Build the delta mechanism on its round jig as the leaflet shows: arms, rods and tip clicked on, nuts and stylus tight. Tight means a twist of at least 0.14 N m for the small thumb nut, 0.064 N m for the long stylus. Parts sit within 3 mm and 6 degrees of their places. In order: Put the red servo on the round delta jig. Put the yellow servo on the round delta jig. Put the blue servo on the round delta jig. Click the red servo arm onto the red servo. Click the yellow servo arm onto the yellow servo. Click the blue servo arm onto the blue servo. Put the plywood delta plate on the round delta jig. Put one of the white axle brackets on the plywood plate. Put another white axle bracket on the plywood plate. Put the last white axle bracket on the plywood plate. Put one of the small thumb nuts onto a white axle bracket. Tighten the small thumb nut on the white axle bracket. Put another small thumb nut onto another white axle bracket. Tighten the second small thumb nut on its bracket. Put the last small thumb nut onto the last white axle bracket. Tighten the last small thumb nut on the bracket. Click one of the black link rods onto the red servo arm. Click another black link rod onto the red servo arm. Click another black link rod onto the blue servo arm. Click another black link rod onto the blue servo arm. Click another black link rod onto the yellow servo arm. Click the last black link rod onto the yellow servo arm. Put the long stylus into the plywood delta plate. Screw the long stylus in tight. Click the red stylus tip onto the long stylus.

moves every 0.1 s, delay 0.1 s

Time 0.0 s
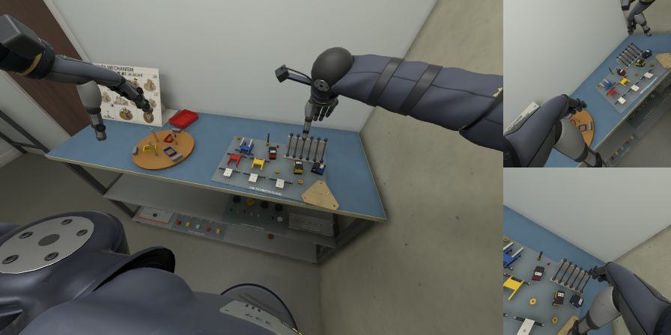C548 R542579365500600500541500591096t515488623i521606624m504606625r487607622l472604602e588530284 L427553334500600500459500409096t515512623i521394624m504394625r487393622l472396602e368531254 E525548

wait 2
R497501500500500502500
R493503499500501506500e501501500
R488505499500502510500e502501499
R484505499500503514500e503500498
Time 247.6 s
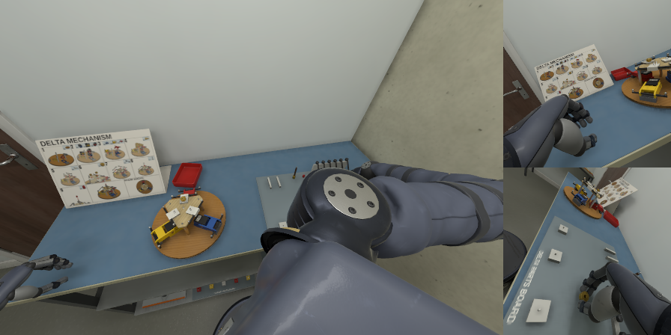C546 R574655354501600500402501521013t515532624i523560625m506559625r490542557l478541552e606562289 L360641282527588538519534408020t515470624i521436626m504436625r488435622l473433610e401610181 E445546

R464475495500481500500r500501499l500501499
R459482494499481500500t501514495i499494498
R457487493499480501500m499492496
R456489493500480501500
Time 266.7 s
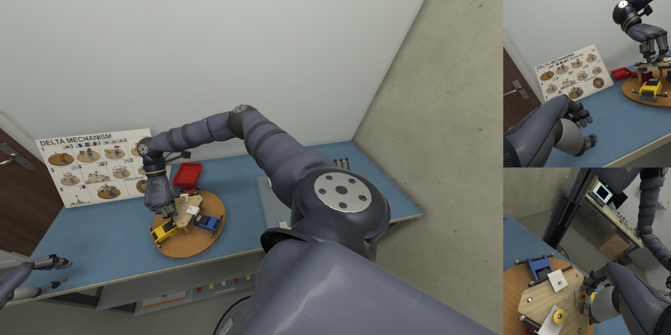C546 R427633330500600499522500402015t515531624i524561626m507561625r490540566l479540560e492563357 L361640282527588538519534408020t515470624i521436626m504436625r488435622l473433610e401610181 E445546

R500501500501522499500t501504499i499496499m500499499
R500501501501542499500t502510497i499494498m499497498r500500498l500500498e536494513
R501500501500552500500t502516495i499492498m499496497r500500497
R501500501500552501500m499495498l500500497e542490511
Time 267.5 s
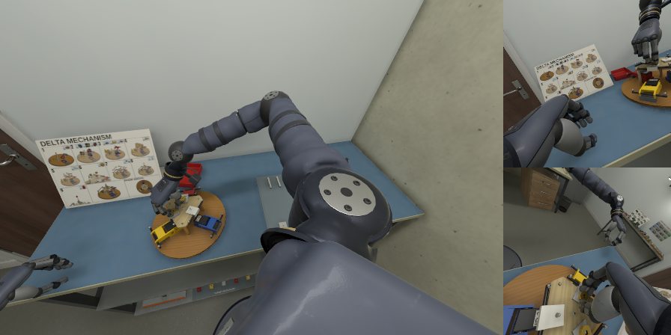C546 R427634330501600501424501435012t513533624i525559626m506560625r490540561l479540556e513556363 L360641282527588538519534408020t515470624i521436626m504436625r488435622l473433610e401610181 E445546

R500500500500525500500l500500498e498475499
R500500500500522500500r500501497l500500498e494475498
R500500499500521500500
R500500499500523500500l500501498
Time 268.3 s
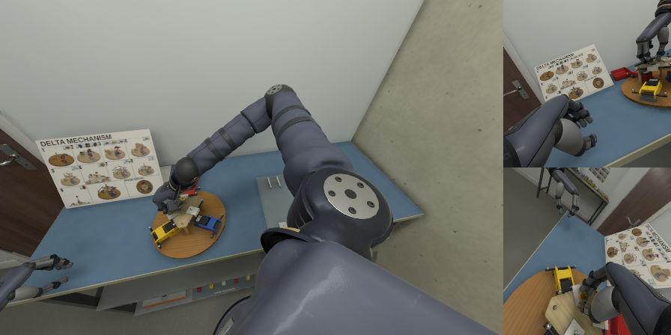C546 R427634329500600500400500509012t514533624i525559625m506559625r490541556l479541552e516552363 L360641282527589538519534408020t515470624i521436626m504436625r488435622l473433610e401610181 E445546

R499500500500550500500e472518495
R499500501501553500500
R499500501501554499500e455515488
R499500500500554499500
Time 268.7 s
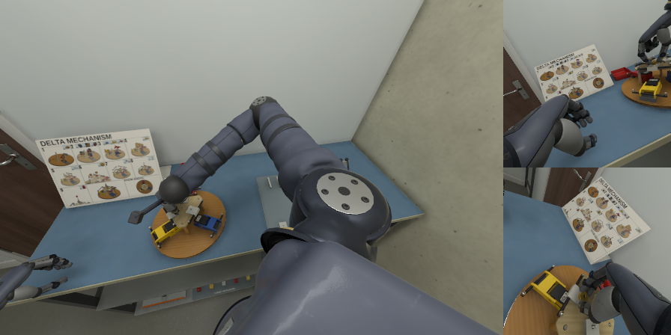C546 R427634330500600499432500573012t514532624i524559625m506559625r490543556l478542551e506559362 L360641282527589538519534408020t515470624i521436626m504436625r488435622l473433610e401610181 E445546

R499500500501554499500e456516482
R500500501501554499500
R500500500500550499500e465508481
R500500500500532499500e477497488
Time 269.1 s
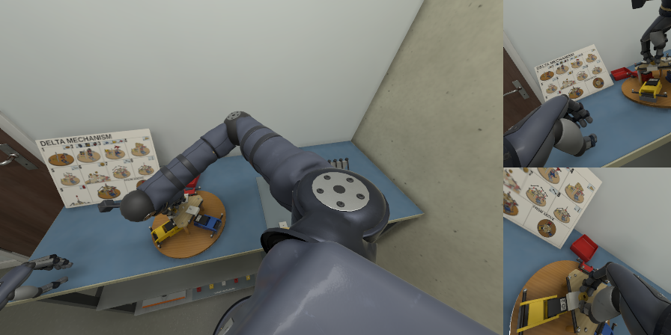C546 R427634330499600500504500600012t514532624i524559625m506559625r490543556l478542551e488566355 L361641282527588538519534408020t515470624i521436626m504436625r488435622l473433610e401610181 E445546

hold
R500500500500503499500
hold
hold
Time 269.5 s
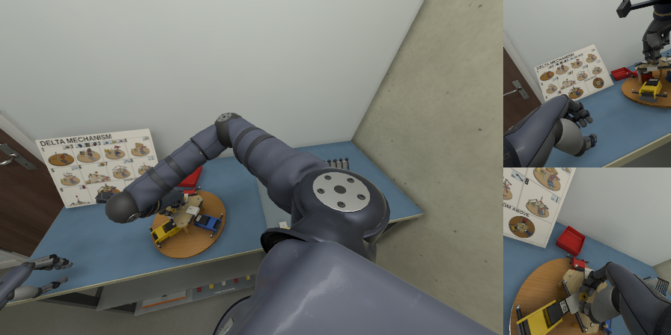C546 R427634330499600500523500597012t513532624i524559625m506559625r490543556l478542551e482566351 L360641282527588538519534408020t515470624i521436626m504436625r488435622l473433610e401610181 E445546

R500499501t504511497i498495498m500496498
R500498501499496500500t501504499i499498499m500499499
R500498501500478500500t500499500i500501500m500501500
R500499501500458500500t500498500i501502500m500502500e524484515
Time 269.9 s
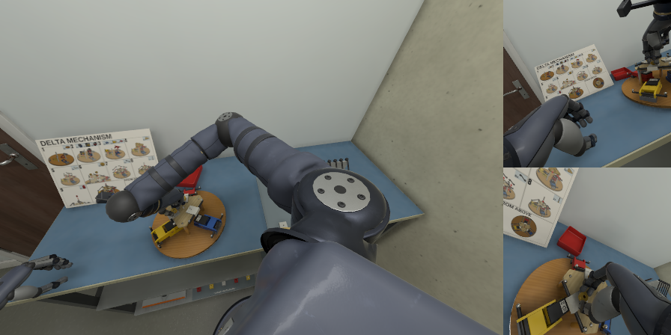C546 R427634330500600500517500599013t513531624i524559625m506560625r490543556l478542551e483566352 L361641282527588538519534408020t515470624i521436626m504436625r488435622l473433610e401610181 E445546

R500499500500449500500t500498500i501503500m500503500
R501500500500447500500e539484518
R501501500500446500500
R501500500499446500500e545484514
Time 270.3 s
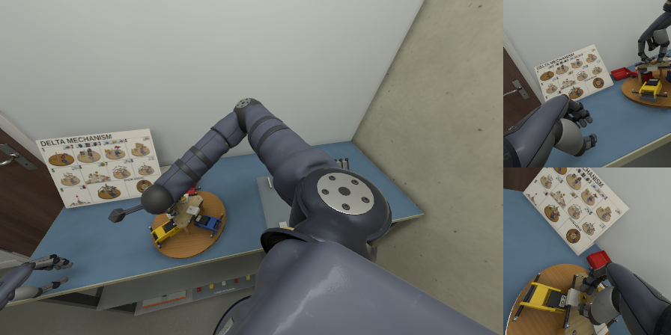C546 R426634330500600500445500583019t514529624i525562625m506563625r490543556l478542551e495559359 L361641282527588538519534408020t515470624i521436626m504436625r488435622l473433610e401610181 E445546

R501500500499447500500
R501500499499448500500e534483506
R501500499499454501500i499502500m500501500r500499501l500500501
R500500500499461501500t501501500r500498504l500498504
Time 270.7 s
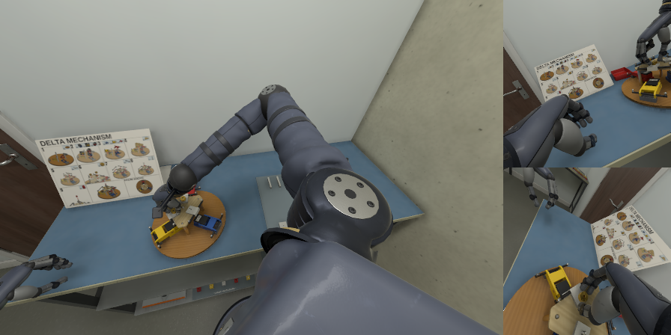C546 R427634329501600500402501521019t513529624i525562625m506563625r490543556l478542551e512552363 L360641282527589538519534408020t515470624i521436626m504436625r488435622l473433610e401610181 E445546

R500501500499465500500l500499503e495472497
R499499500499472500500t501500500m500501500r500498506l501498505
R499498501499479501500r500499504l500500503e489476495
R500499501500483500500l500500503e495494498
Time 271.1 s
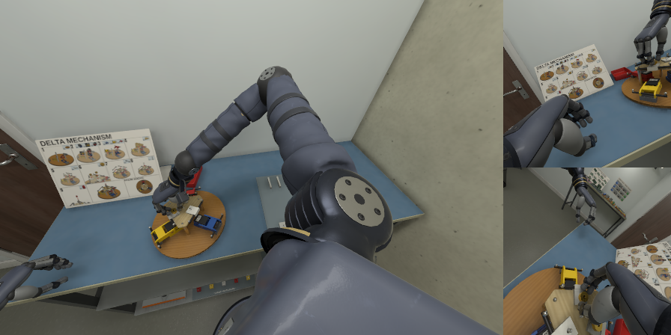C546 R427634329501600500404501474020t514529624i524564625m506564625r490540561l478540555e511541362 L361641282527588538519534408020t515470624i521436626m504436625r488435622l473433610e401610181 E445546

R500500501500483500500r500500502l500500502
R500501500500482500500r500500502e509525505
R500500500500481500500r500500502
R501500500500474500500r500500502l500500501e507537504
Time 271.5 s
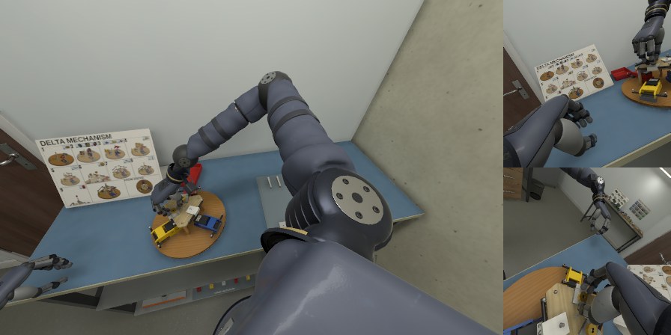C546 R427633330500600500414500450021t514529624i524564625m506565625r490540564l478540558e512544362 L361641282527588538519534408020t515470624i521436626m504436625r488435622l473433610e401610181 E445546

R500500500500466500500e502544501 Le500499500
R501501500500460500500
R500500500499454500500l501499501
R499499500499449500500
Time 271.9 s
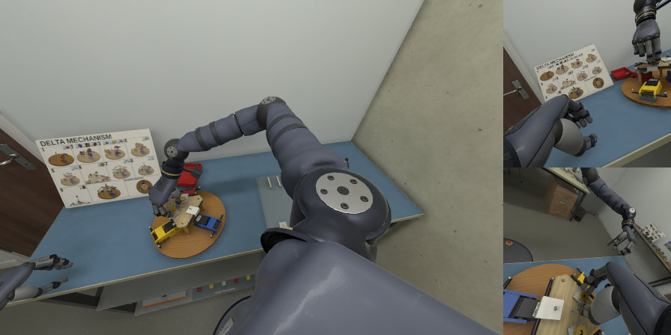C546 R427634330501600500451501413021t514529624i524564625m506565625r490540566l478540559e511560363 L360641282527589538519534408020t515470624i521436626m504436625r488435622l473433610e401610181 E445546

R499500499500446500500
R499500499500453500500e457504485
R499500500501473500500
R500499500501491500500
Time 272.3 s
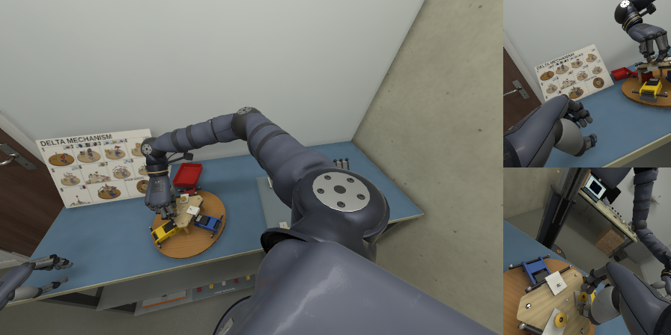C546 R427634329500600499518499402021t514529624i524564625m506565625r490540566l479539560e495565358 L361641282527588538519534408020t515470624i521436626m504436625r488435622l473433610e401610181 E445546

hold
R501500501
Rt501504500i500496500m500496500
R500501500501500500500
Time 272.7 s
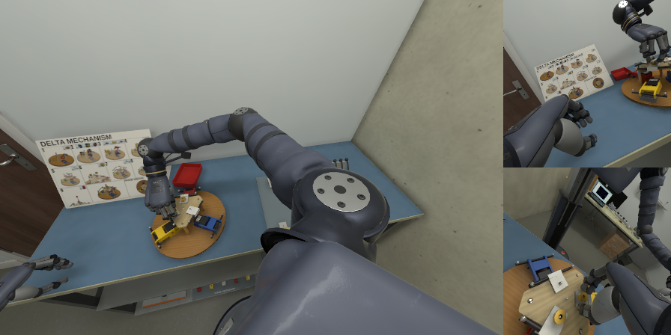C546 R427634330500600499521499402021t514529624i524564625m506565625r490540566l479539560e492565357 L360641282527589538519534408020t515470624i521436626m504436625r488435622l473433610e401610181 E445546

R500501500i500496500
Rt500499500i500495500m500496500
R501501501500507500500t500501500i500499500m501500500
R500501501501527500500t501506498i499497499m500498499r500500499l500500499e522499509
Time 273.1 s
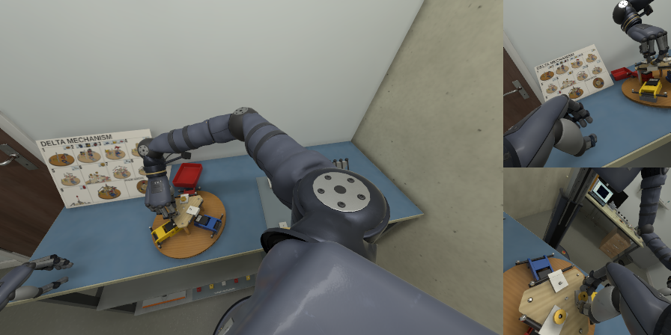C546 R427634330500600500520500402015t515531624i524560626m506561625r490540566l479539560e492565357 L361641282527588538519534408020t515470624i521436626m504436625r488435622l473433610e401610181 E445546

R500501501501545500500t501513497i499496498m500496498r500500497l500500497
R501501501500552501500t502514496i498493497m499494497e546491514
R501500501500552501500r500500497l501500497
R500500500500545501500i498492498m500493498r500500497l501501498e532484507
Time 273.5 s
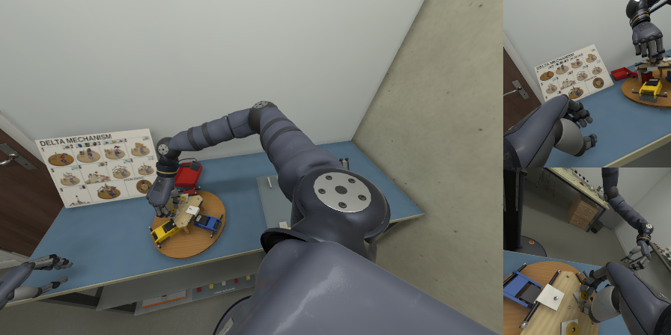C546 R427634330501600501458502409012t514534624i524561625m506561625r490540563l479539557e506562361 L360640282527588538519534408020t515470624i521436626m504436625r488435622l473433610e401610181 E445546

R500500500500539501500l501501498
R500500500500535501500t502510497m500494498r500500497l500500498e512479503
R500500500500530501500r500500497l500500498
R500500501500526501500t502512496l500500498e501479500
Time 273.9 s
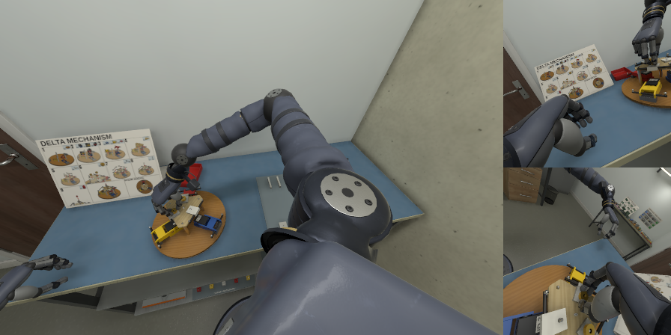C546 R427634330501600501415501447012t515533624i524560626m506560625r491540560l479540554e515555364 L360641282527588538519534408020t515470624i521436626m504436625r488435622l473433610e401610181 E445546

R500500500499524500500t502511497r500501498l500501498
R500501500499524500500t501508498i499494498m500497499l500501498
R500501500500528500500r499501498
R500500500501532500500t502510497m500496498r499501499l500501499
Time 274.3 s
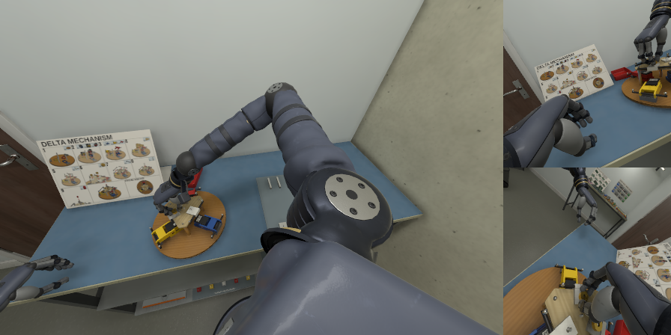C546 R427635330500600500402500481012t514533624i524560625m506560625r491541558l479541552e516551364 L361642282527588538519534408020t515470624i521436626m504436625r488435622l473433610e401610181 E445546

R500500501501535500500t502512497i499494498m500495498e498517500
R500501501500541500500t503513496i499493497m500494497r500502499
R499500501500548501500
R499500501501552501500e464516493
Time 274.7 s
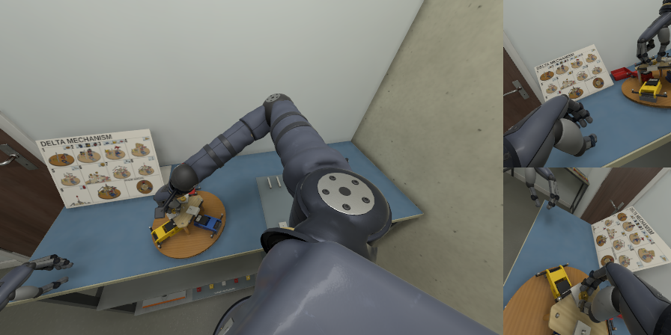C546 R427635330501600500407501537012t514533624i524560625m506560625r490542556l478542551e515558364 L361641282527588538519534408020t515470624i521436626m504436625r488435622l473433610e401610181 E445546

R499500501501554500500i498493498
R499500501500554500500e453514485
R499500501500554500500
R499500501501553499500
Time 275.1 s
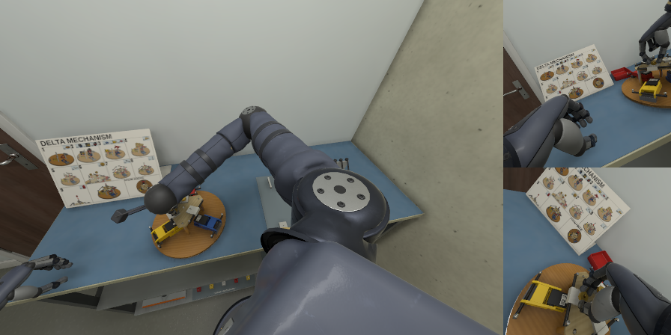C546 R427634330499600500461500592012t514532624i524559625m506559624r490543556l478542551e499565359 L361641282527588538519534408020t515470624i521436626m504436625r488435622l473433610e401610181 E445546

R500501501500553499500e461506480
R500500501500538499500e471493486
R500500501501516499500
hold
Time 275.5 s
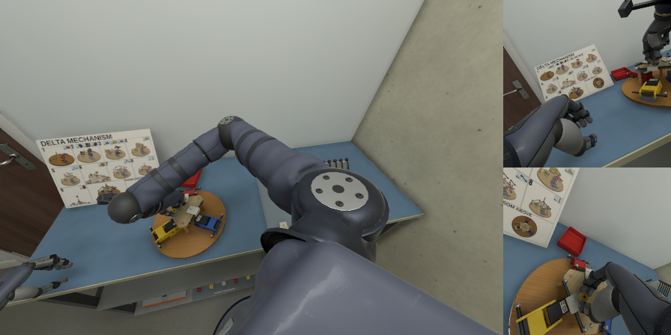C545 R427634330500600501522499597012t514532624i524559625m506559624r490543556l478542551e484568352 L361641282527588538519534408020t515470624i521436626m504436625r488435622l473433610e401610181 E445546

hold
R500499501t502509498i499496499m500497499e498494500
R500498501499497500500t500502500i500499500m500499500e500489502
R500499501499478500500t500499500i500501500m500501500e509481508
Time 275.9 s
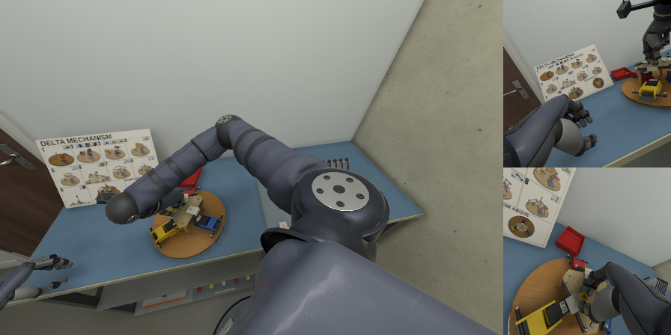C546 R427634330500600501523499597013t514532624i524559625m506560625r490543556l478542551e482567351 L361641282527588538519534408020t515470624i521436626m504436625r488435622l473433610e401610181 E445546

R500499501499458499500t500498500i500502500m500502500
R501499501500449499500t500498500i500503500m500503500
R501500500500447500500
R501500500499446500500
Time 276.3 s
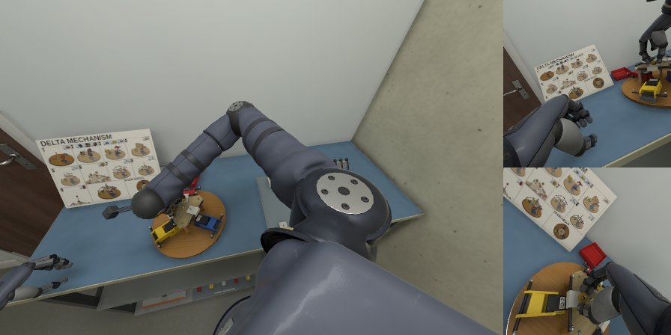C546 R427634330500600501463499593019t514528625i524562625m506562625r490543556l478542551e490560356 L361641282527588538519534408020t515470624i521436626m504436625r488435622l473433610e401610181 E445546

R501500500499446500500t500500499e546486514
R501500500500446500500t500501500i500501500r500499501l500499501
R500500499500448500500m500501500r500499502e534483506 Le499500500
R500500499499454500500i500502500r500500504
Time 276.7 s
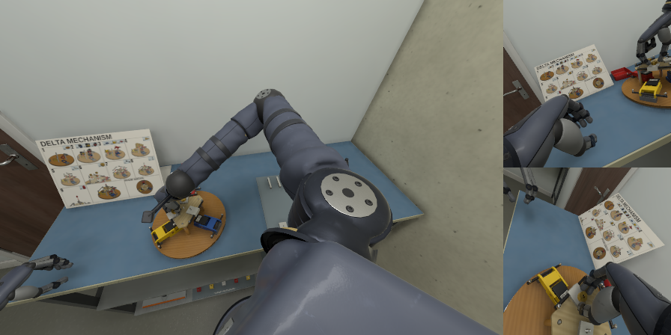C546 R427634330501600501408500538019t514529624i524563625m506563625r490542557l478541552e509555362 L360641282527588538519534408020t515470624i521436626m504436625r488435622l473433610e401610181 E445546

R500500500499459500500t501500500m500502500r500499503l501499505
R500500500499464500500r500499507l501499504e496470497
R499499500499473500500
R498498501499480501500r500499505l500500502e486476494
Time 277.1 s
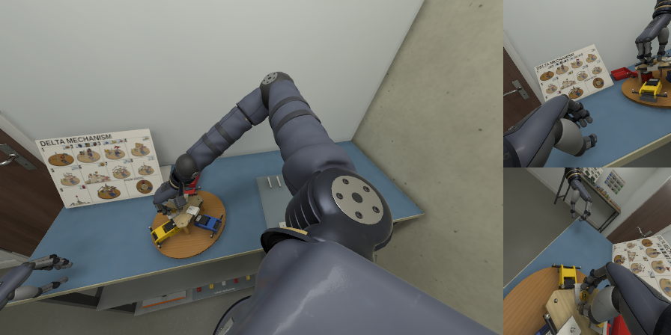C546 R427634330501600501402501481021t515529624i524565625m506565625r490541562l479540556e513545363 L361641282527588538519534408020t515470624i521436626m504436625r488435622l473433610e401610181 E445546

R499499501499483500500e492492497
R499499502500484500500l500500502
R500500500500483500500l500500502
R501500500500482500500e513531506
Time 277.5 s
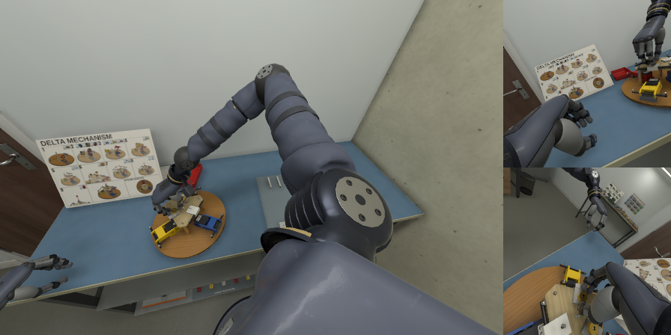C546 R427634330500600501410501457021t515529624i524565625m506565625r490540566l478540558e510540362 L361641282527588538519534408020t515470624i521436626m504436625r488435622l473433610e401610181 E445546

R500500500500475500500e510541505
R500500500500467500500e503543501
R500500500499460500500l501499501e492538498
R500500500500454500500
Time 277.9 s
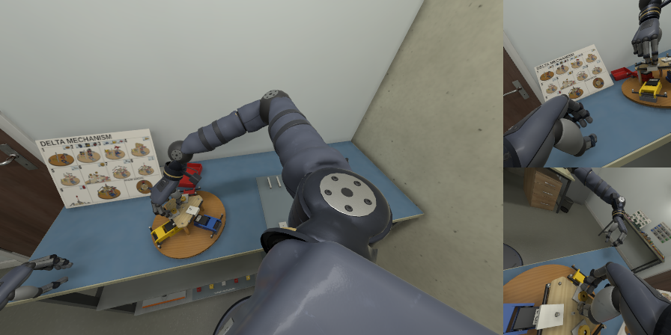C546 R427634330500600501435501424021t515529624i524565625m506565625r490540566l478540559e513555363 L360641282527588538519534408020t515470624i521436626m504436625r488435622l473433610e401610181 E445546

R499500500500449500500
R499500499500447499500
R500500499500451499500e457502485
R500500500500471500500
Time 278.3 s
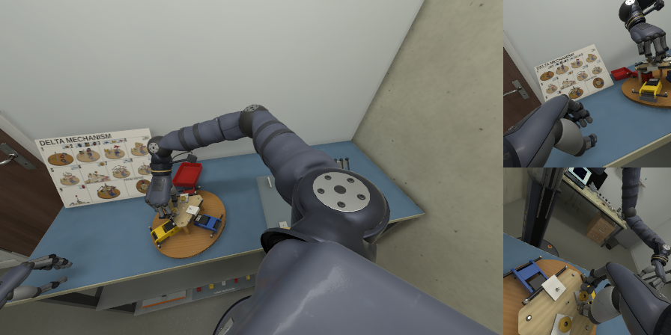C546 R427633330500600500504500400021t515529624i524565625m506565625r490540566l479539560e500564359 L361640282527589538519534408020t515470624i521436626m504436625r488435622l473433610e401610181 E445546

R500500500501490500500
R501500501
hold
Rt500505500i500495500m500496500
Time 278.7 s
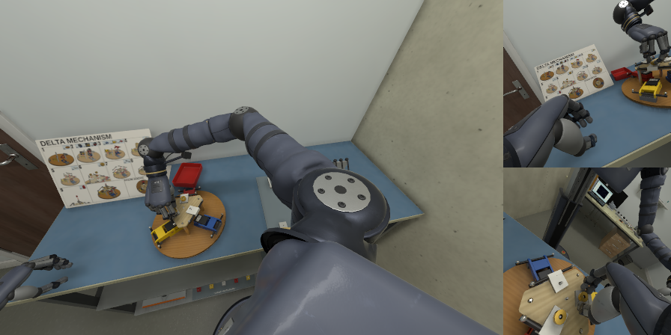C546 R427634330500600500521500402021t515529624i524565625m506565625r490540566l479539560e492564357 L360641282527588538519534408020t515470624i521436626m504436625r488435622l473433610e401610181 E445546

hold
R499501500t500505500i500495500m500496500
Rt500500499i500499500
R500501500500505500500t500506498i499497499l500500499
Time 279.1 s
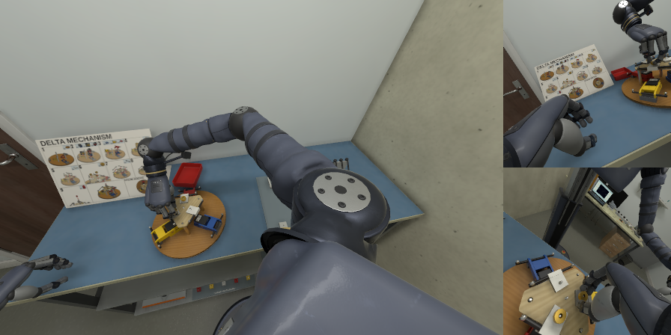C546 R427634330500600500521500402015t515532625i524561626m506562625r490540566l479539560e493564357 L361641282527588538519534408020t515470624i521436626m504436625r488435622l473433610e401610181 E445546

R500501500500524500500t501511496i499494498m500496498r500500497l500500498
R500501500500543500500t501515495i498492497m500495497l501500497
R501500501500552500500t501512497i499494498m500496498r500500497e545492514
R501500500500552501500t501510498r500500497l501501497
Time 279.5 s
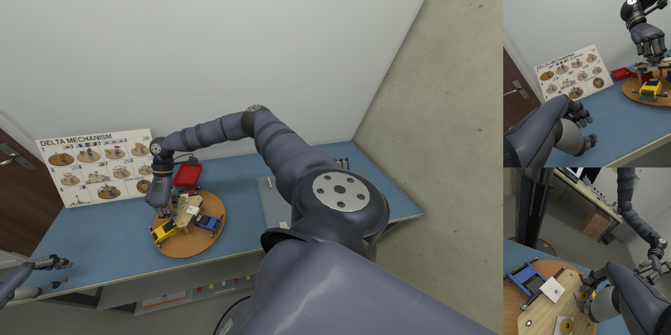C546 R427634330501600501478501403012t515533624i524560625m506561624r490540563l479539557e501564360 L361641282527588538519534408020t515470624i521436626m504436625r488435622l473433610e401610181 E445546

R499500500500546501500t502509498r500500497e531485507
R499500500500539501500t503511497m499495498r500500497l500500498
R499500501500535500500i498494498r500500497l500500498e513478503
R499500501500531500500t502510497l500500498
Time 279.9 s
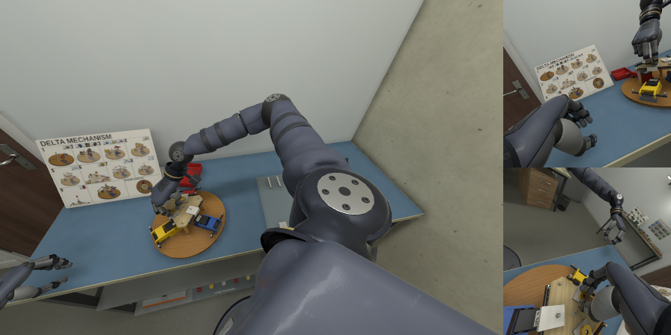C546 R427634330501600501423501437012t515534624i524560625m506561625r491540560l479539555e514558363 L360641282527588538519534408020t515470624i521436626m504436625r488435622l473433610e400610181 E445546

R499500500500527501500m500496499r500501497l500501498
R499500500500525501500t501512497l500501498e501486500
R500500500500525500500t501514496i499493498m500496499
R499501500500528500500t501509497i499495499m500498499r499501499l500501499
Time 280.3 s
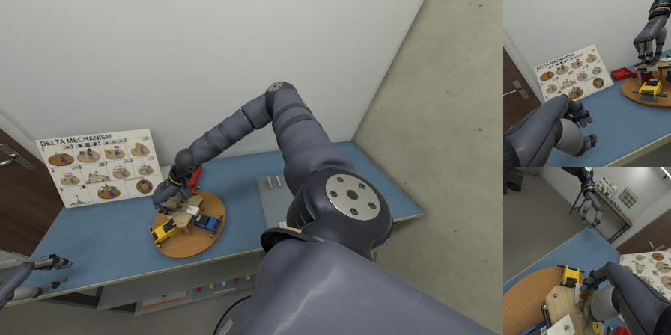C546 R427634330500600501404501472012t515533624i524561625m506561625r491541557l479540552e516551364 L360641282527588538519534408020t515470624i521436626m504436625r488435622l473433610e400610181 E445546

R499501501500532500500
R499500501500534500500t503511496i499495498m500496498r499501499l500501499
R499501501501540500500t503513496i499493498m500495498r500502499
R499501501501548500500e474515496
